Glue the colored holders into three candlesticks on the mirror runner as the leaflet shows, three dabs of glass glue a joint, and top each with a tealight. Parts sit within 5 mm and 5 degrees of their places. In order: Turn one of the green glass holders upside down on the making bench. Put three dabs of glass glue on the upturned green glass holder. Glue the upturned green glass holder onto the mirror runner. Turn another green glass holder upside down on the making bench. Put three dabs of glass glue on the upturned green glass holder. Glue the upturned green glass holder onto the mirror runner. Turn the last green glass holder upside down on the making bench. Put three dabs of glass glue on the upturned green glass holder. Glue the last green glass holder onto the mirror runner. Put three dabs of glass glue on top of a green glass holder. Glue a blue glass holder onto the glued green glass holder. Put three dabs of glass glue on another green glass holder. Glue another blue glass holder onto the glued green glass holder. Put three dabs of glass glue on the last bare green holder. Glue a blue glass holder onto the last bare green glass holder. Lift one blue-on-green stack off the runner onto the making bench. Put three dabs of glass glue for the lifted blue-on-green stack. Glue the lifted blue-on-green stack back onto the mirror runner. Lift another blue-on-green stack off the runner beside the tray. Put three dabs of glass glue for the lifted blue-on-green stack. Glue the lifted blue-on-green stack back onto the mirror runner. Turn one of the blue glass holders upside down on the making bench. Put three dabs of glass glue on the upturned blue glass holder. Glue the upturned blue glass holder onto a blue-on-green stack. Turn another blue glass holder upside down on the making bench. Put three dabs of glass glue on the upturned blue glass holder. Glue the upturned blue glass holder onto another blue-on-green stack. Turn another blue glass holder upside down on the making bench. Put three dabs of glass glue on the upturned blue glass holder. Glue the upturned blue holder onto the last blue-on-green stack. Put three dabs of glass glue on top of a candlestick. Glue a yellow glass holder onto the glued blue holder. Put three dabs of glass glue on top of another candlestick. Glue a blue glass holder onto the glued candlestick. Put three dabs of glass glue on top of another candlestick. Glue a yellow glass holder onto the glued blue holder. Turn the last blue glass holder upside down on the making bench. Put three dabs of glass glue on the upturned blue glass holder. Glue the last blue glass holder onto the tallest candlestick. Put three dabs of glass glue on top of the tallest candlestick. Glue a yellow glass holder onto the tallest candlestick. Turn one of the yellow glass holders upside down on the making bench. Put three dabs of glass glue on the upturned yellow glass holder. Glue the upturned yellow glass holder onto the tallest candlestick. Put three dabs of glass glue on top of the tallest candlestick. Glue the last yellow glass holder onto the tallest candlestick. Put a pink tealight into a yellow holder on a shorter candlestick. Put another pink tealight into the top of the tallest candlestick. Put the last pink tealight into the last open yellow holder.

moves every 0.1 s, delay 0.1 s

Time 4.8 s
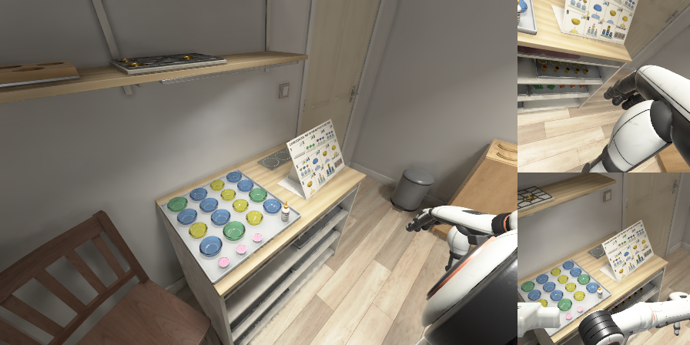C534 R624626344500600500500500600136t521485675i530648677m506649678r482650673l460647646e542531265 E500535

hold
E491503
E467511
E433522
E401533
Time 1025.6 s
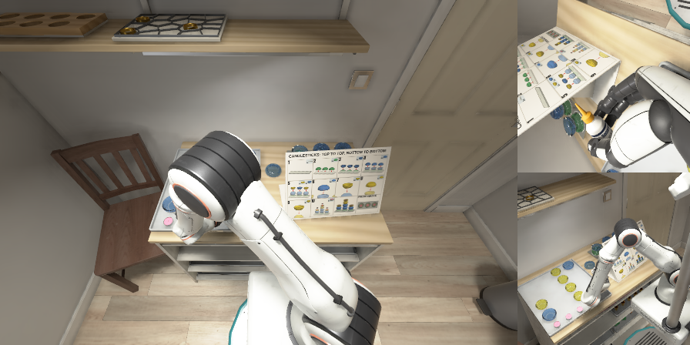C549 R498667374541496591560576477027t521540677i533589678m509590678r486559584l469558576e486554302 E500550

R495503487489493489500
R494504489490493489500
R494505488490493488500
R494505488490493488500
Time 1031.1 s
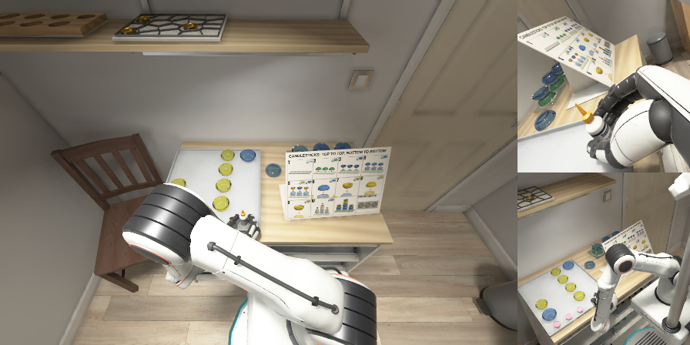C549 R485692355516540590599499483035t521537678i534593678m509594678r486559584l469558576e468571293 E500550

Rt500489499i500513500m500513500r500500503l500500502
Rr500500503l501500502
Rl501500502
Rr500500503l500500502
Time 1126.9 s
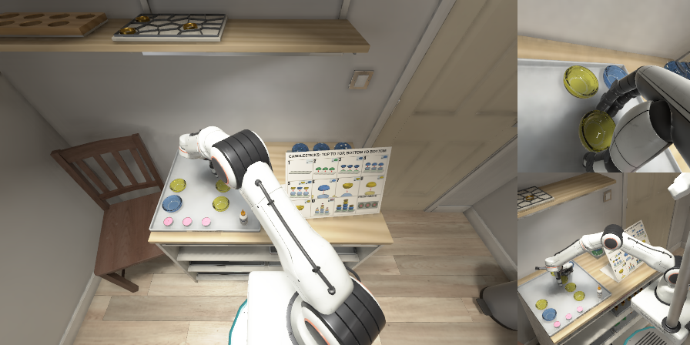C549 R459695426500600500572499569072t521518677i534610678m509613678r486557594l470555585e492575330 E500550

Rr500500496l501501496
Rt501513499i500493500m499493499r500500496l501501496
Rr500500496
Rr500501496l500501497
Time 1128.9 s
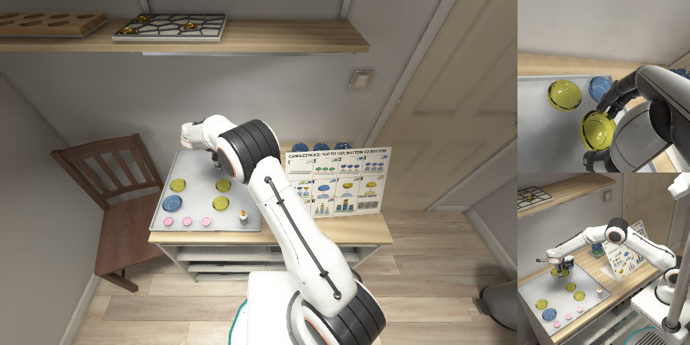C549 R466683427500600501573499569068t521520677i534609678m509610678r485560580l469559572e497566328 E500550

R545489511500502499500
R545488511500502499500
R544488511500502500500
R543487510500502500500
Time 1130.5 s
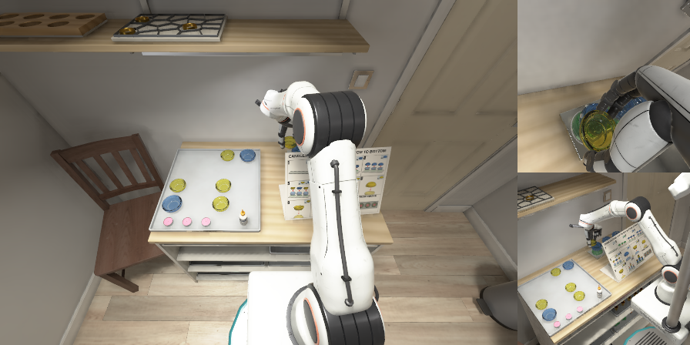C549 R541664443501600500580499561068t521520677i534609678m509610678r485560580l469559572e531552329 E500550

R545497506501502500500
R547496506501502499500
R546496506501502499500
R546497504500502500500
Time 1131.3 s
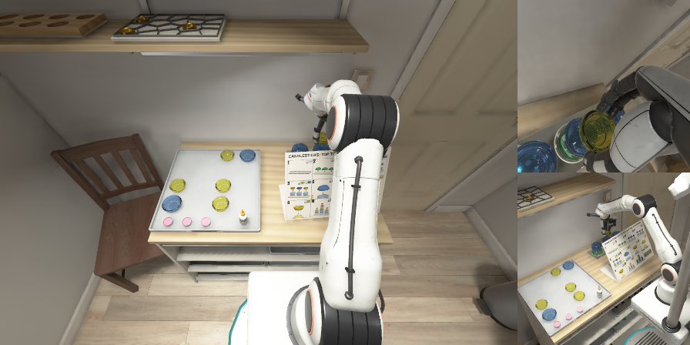C549 R582663449500600500583500556068t521520677i534609678m509610678r485560580l469559572e547556332 E500550

R545500503501502499500
R545504502
R541506502501502500500t499513499i500494499m500493498
R529508501
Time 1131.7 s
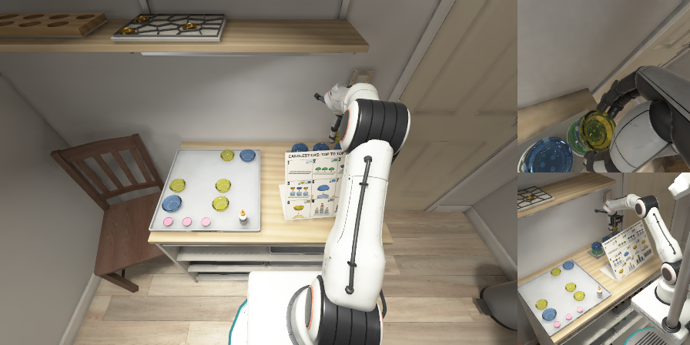C549 R601664451501600500584500554068t521520677i534609678m509610678r485560580l469559572e555560335 E500550

R517508500501501499500
R507509499
R502508499
R500506498
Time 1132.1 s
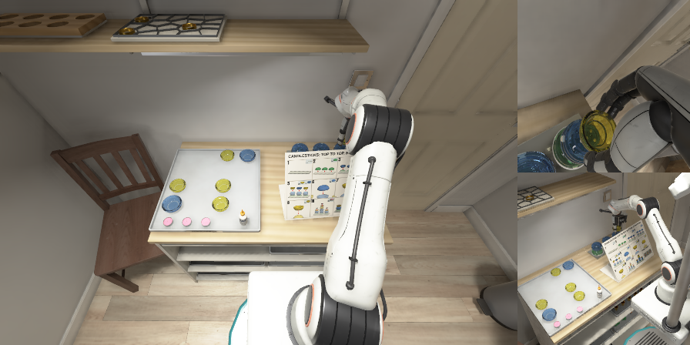C549 R610668451500600500585500553068t520519677i534609678m509609677r485560580l469559572e559564337 E500550

R500503499
Rt502514499m500494499
hold
hold
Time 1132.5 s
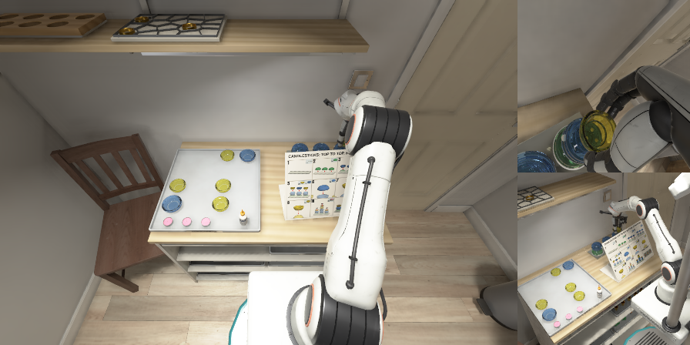C549 R611670451501600501585499553068t520519677i534609678m509610677r485560580l469559572e559565337 E500550

hold
hold
R498499498
hold
hold
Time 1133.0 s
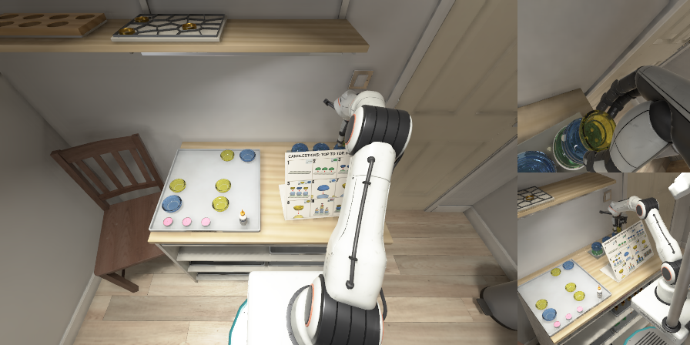C549 R610670451501600501585499553068t521520677i534609678m509610678r485560580l469559572e559565337 E500550

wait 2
R499500499
R499502499
R499503499
R499502499
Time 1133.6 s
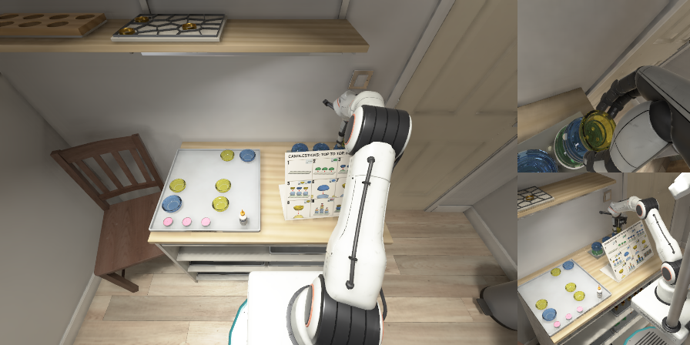C549 R610671451501600501585499553068t521520677i534609678m509610678r485560580l469559572e559565337 E500550

R500502499
R500502499
R500501499
R500501499
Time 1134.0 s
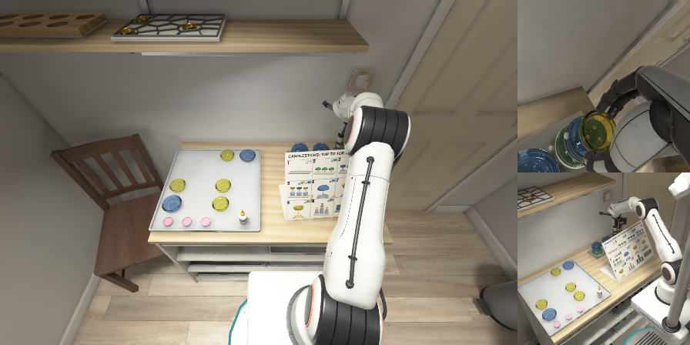C549 R610673451501600501585499553068t521520677i534609678m509610678r485560580l469559572e559566338 E500550

R500502499
hold
R500499499
hold
hold
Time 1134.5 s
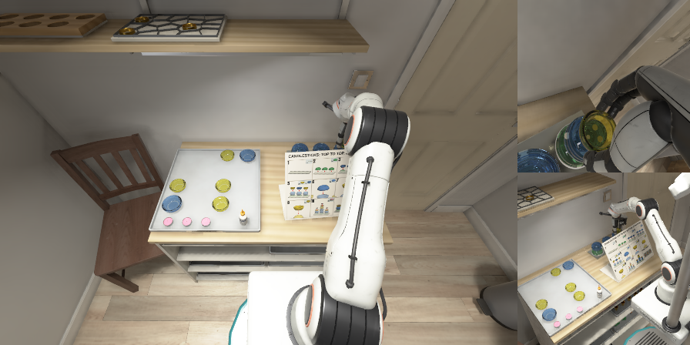C549 R610673451501600501585499553068t521520677i534609678m509610678r485560580l469559572e559566338 E500550

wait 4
Rt501511499i499496500m500494499
Rt501509499m500495499
Rt501508500i499497500m500496499
Rt501507500r500501500
hold
Rt501507499m500497499r500500501l500500501
R499499499t501506499
Ri499498500r500500502l501499502
Rt500506500
Rr500500501
Rt500504500i500498500m500498500
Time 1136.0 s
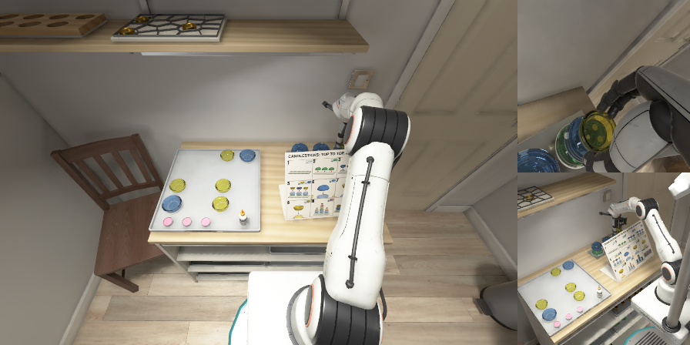C549 R610673451501600501585499553069t521519677i533610678m509610677r486560582l469558574e559566338 E500550

Rt500501500i500499500m500499500
Rt500499500i500501500m500501500l500500499
Rt500499500m500501500
Rt500498500i500502500m500502500
Rt500497500i500503500m500503500
Rt500495500i500507500m500506500r500499501l500500502
Rt500495500i500508500m500507500r500498506l500499502
Rt500497500m500506500r500498507l501498507
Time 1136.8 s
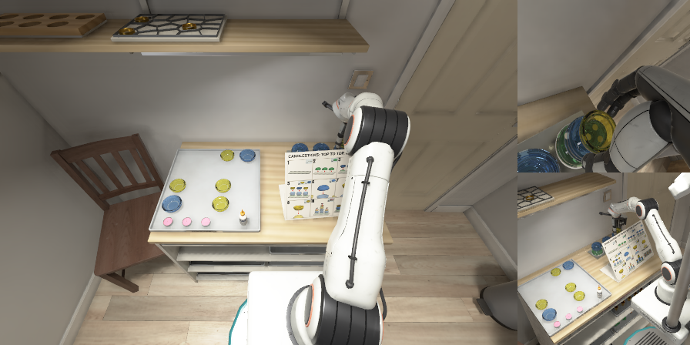C549 R610673451501600501585499553078t521515677i533615678m509615678r486560582l469558574e559566338 E500550

Rr500500505l501499505
Rr500500503l501500505
Rr500500503l500500502
Rr500500503l500500502
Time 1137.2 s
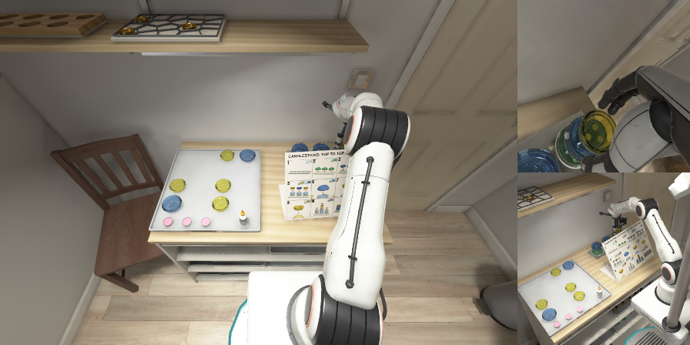C549 R610673451501600501585499553087t521512677i533620678m509620678r486559589l469557580e559566338 E500550

Rr500500503l500500502
Rr500499502
Rl501499502
Rr500499501
hold
R500497499
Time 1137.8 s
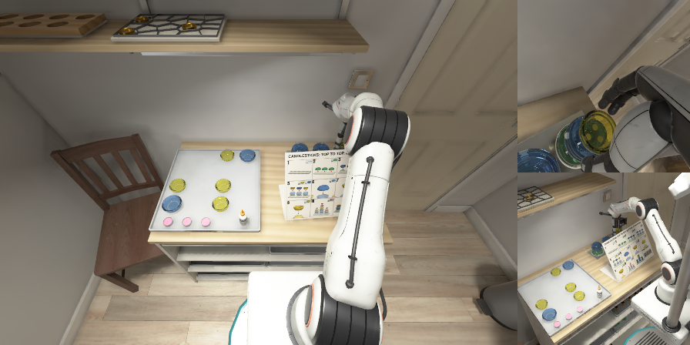C549 R610673451501600501585499553087t521512677i533620678m509620678r486557594l470556584e559566338 E500550

R500493499
R501487499
R501483499
R500482500
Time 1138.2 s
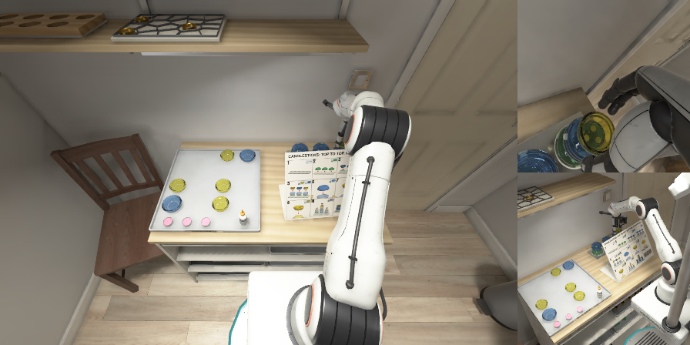C549 R610670451501600501585499553087t521512677i533620678m509620678r486557594l470556584e559565337 E500550

R500484500
R499488499
R499492499
R499495499
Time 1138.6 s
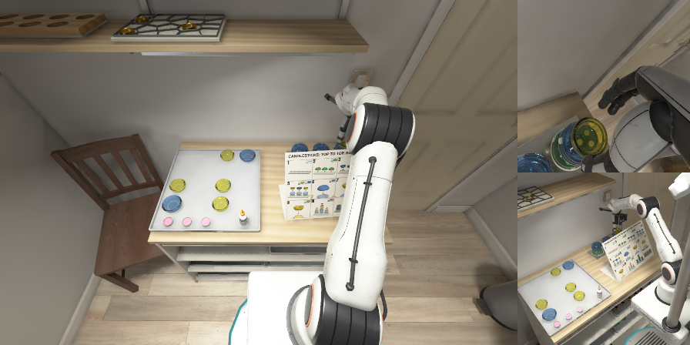C549 R610664451501600501585499553087t521512677i533620678m509620678r486557594l470556584e558563336 E500550

hold
hold
hold
R497497498
R493495497499499500500
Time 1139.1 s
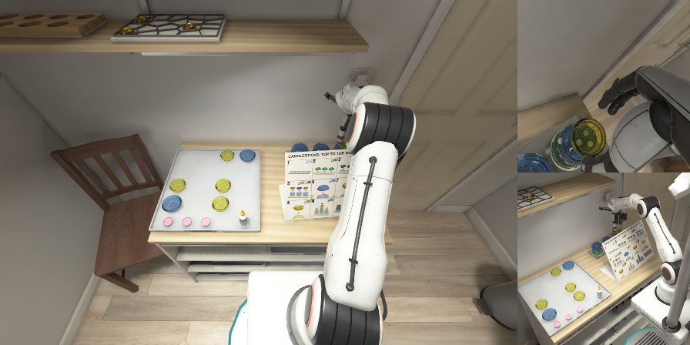C549 R610663451501600501585499553087t521512677i533620678m509620678r486557594l470556584e558562336 E500550

R486494497498497499500
R478496497496494497500
R469498498493491495500
R465498499491489494500
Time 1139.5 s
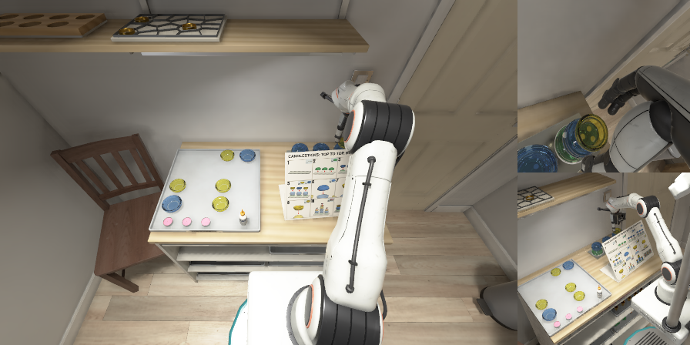C549 R604661450503600498582499557087t521512677i533620678m509621678r486557594l470556584e555560335 E500550

R463499499490488494500
R463500499490487494500
R463502499490487494500
R463502499490487494500
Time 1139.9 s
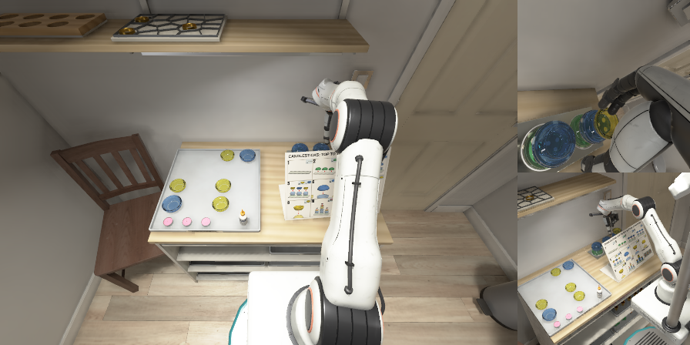C549 R590661449514598485571501571087t521512677i533620678m509621678r486557594l470556584e548560336 E500550

R462502498490487494500
R462502497490487494500
R464502495490487494500
R465500494490487493500
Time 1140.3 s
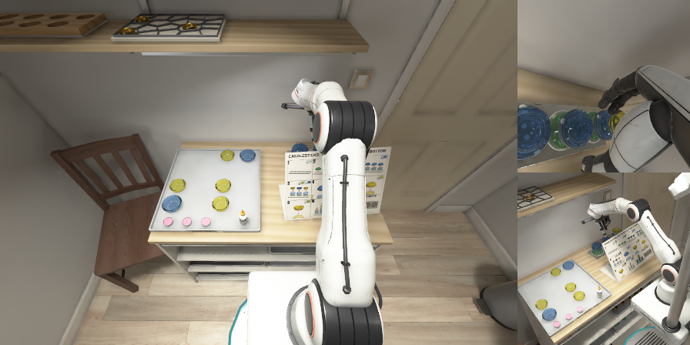C549 R574662449528593475556506583087t521512677i533620678m509621678r486557594l470556584e541562338 E500550

R465498493490487493500
R462498492490487493500
R462498492490487493500
R464498492490488493500
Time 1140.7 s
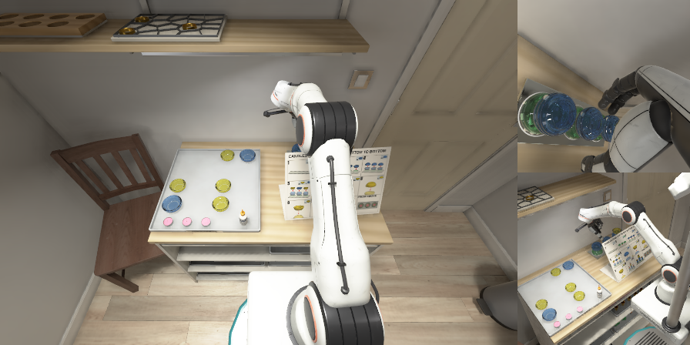C549 R559661446543584469539514591087t521512677i533620678m509621678r486557594l470556584e532563338 E500550

R464497492490487493500
R464497491491487493500
R464497489490488493500
R464498488490488493500
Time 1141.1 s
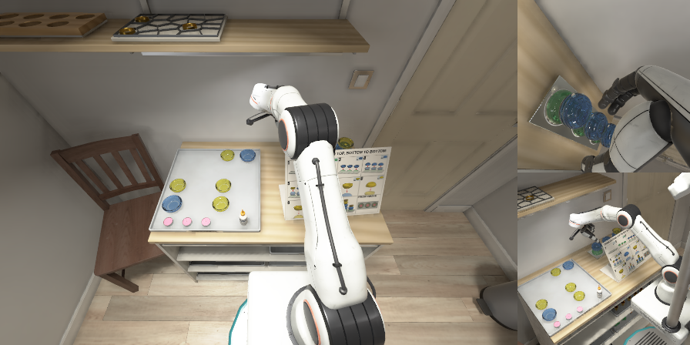C549 R544660443559574468522524595087t521512677i533620678m509621678r486557594l470556584e524564337 E500550

R464496487490488492500
R464494485491488492500
R463494485491488492500
R462495484490488492500
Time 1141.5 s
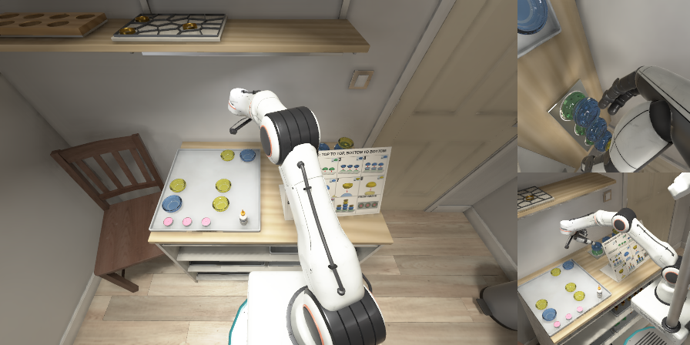C549 R528658437573561470508535593087t521512677i533620678m509621678r486557594l470556584e515565336 E500550

R463496483490488492500
R464496482490488491500
R464496481491489491500
R462496479491489491500
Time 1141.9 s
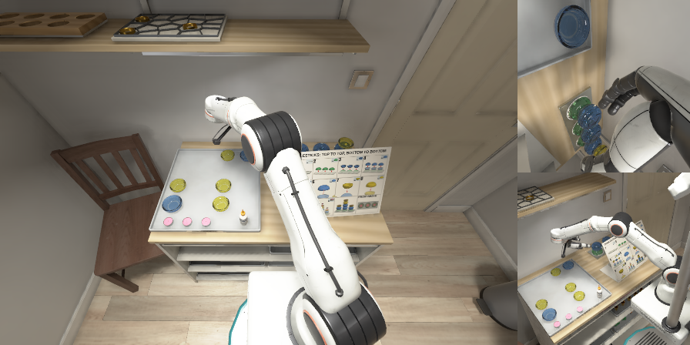C549 R512655431585547478496548588087t521512677i533620678m509621678r486557594l470556584e506567333 E500550

R461495476491489491500
R461496473490488490500
R461496472490489490500
R461497472491489490500
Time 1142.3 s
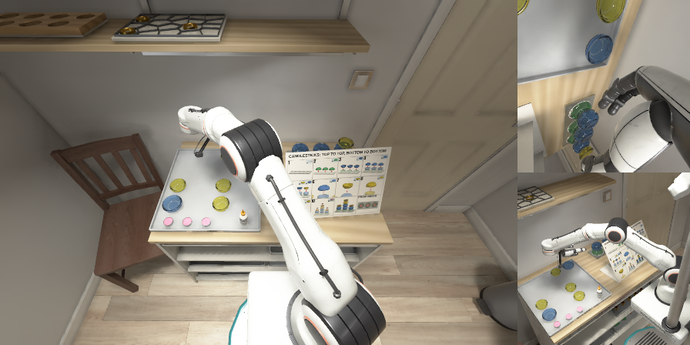C549 R495653422594531489489561579087t521512677i533620678m509621678r486557594l470556584e496568328 E500550

R462498470491489490500
R463499466490490490500
R463500462490490490500
R464501460491490490500
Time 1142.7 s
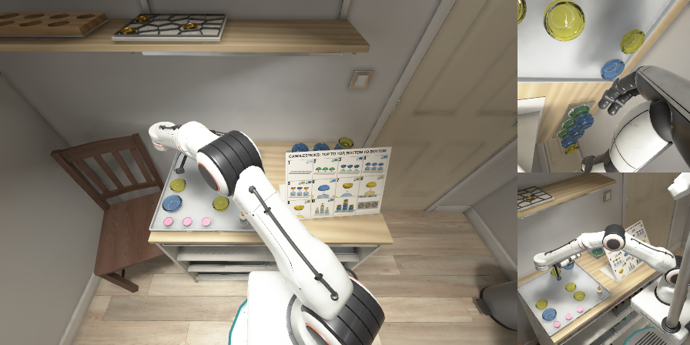C549 R478651410599516503486573567087t521512677i533620678m509621678r486557594l470556584e486571322 E500550

R467501459491490489500
R469501457491491489500
R474501461492493490500
R478502466493494492500
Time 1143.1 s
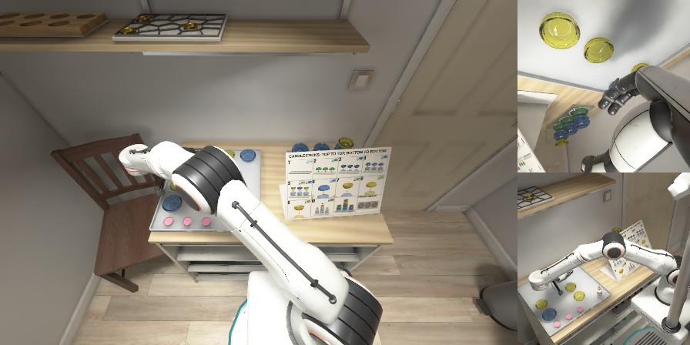C549 R463651393598501518489584554087t521512677i533620678m509621678r486557594l470556584e478573313 E500550

R487502476495496494500
R493500485497498496500
R498499494
hold
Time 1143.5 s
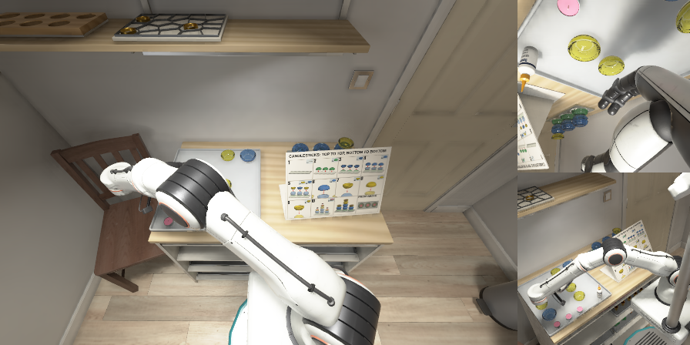C549 R455652383596493526494588546087t521512677i533620678m509621678r486557594l470556584e473575308 E500550

R502500499
hold
R501499498500500500500t500502500i500498500m500497500
R499500494499499499500t500508500i500493500m500492500
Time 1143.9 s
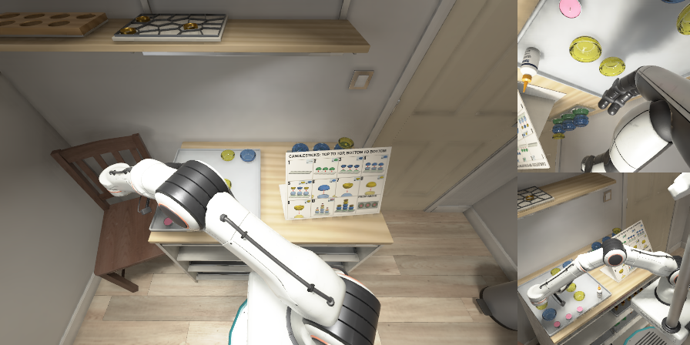C549 R455652382597493525494589546087t521512677i533620678m509621678r486557594l470556584e473575308 E500550

R496502488498497497500t500501500i500501500m500499500
R493505477496495494500t500505500i500499500m500498500r500500498l500500498
R491508466493494492500t500501500i500498500m500498500r499500500l500500501
R490510460491493490500t500504500m500495500r500500501l500500501
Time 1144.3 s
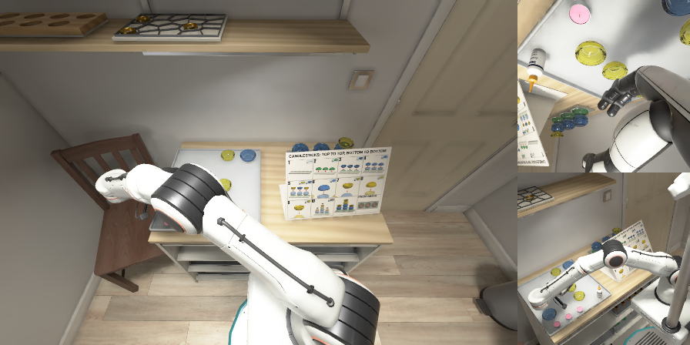C549 R453653377595490529496590543080t521516677i533618678m509617678r486557594l470556584e471575305 E500550

R492510459491492489500t500504500i500496500m500495500r500500501
R495510461491493488500t500504500i500495500m500496500
R498510462490493487500t500499500i500500499m501500500
R502509467490494488500t500503500i500498500m500498500r500500498l501500499
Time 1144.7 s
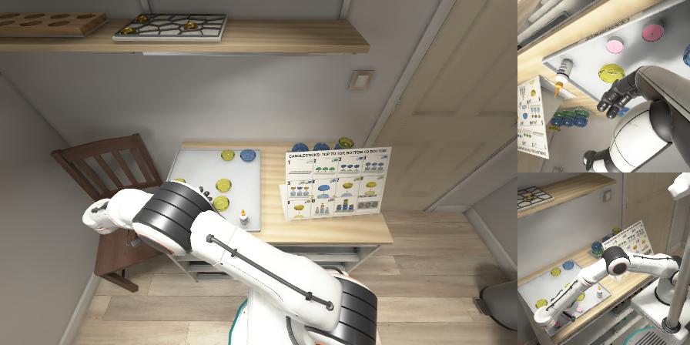C549 R449657361588479543508595530069t521521677i533613678m509611678r486557594l470556585e466577297 E500550

R505509471490494488500t500502500i500498500m500499500r500500499l501500500
R508508476489494489500i500498500
R509508480489494488500t500505500i500497500m500498500r500501497l500501497
R510507484489494488500t500501500i500499500m500501500r500500501l499500500
